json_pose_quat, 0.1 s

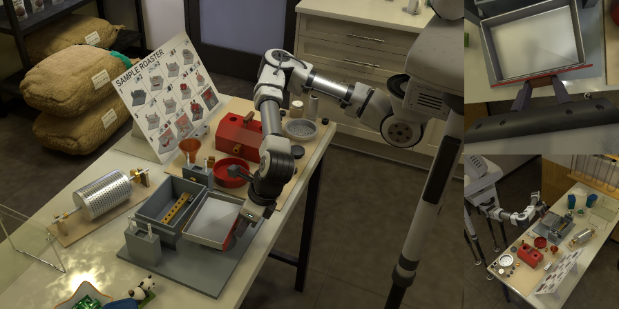R 484 396 91, 33 8 -94, 21 -98 -1, 39. Base. Camera 67 1081 947, 43 -66 -62, -84 -55 0
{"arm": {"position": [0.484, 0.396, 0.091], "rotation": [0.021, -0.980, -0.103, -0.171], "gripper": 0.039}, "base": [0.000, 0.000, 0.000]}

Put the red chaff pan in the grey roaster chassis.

{"arm": {"position": [0.483, 0.396, 0.081], "rotation": [0.020, -0.979, -0.103, -0.175], "gripper": 0.001}}
